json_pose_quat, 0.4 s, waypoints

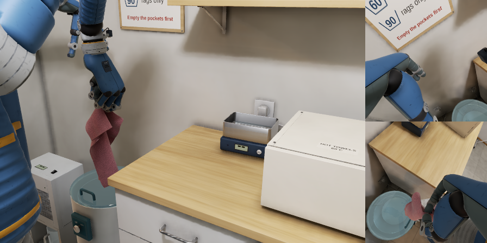R 572 19 184, 0 52 -85, 0 -85 -52, 0, tips 30 62 176, 33 89 177, 11 72 101, -19 69 90. L 704 193 372, 0 0 -100, -100 0 0, 154, tips 26 17 196, 37 -167 198, 7 -168 200, -22 -169 194. Camera -318 -928 600, 79 50 -36, 53 -85 -1
{"right": {"position": [0.572, 0.019, 0.184], "rotation": [0.270, -0.963, 0.000, 0.000], "gripper": 0.000, "thumb": [0.030, 0.062, 0.176], "index": [0.033, 0.089, 0.177], "middle": [0.011, 0.072, 0.101], "ring": [-0.019, 0.069, 0.090]}, "left": {"position": [0.704, 0.193, 0.372], "rotation": [0.001, 0.707, -0.707, -0.001], "gripper": 0.154, "thumb": [0.026, 0.017, 0.196], "index": [0.037, -0.167, 0.198], "middle": [0.007, -0.168, 0.200], "ring": [-0.022, -0.169, 0.194]}}

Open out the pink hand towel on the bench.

{"right": {"thumb": [0.031, 0.071, 0.172], "index": [0.034, 0.083, 0.174]}, "left": {"rotation": [0.000, 0.707, -0.707, -0.001]}}
